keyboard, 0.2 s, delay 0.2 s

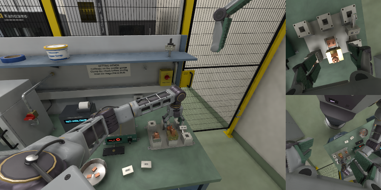R 177 43 182, 0 100 0, -79 0 61, 112. L 195 579 596, 3 100 5, 99 -3 13, 92. Camera 754, 0 52 85, 100 0 0

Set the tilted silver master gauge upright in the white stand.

L> d22 r13 w14 i6 j1 x23
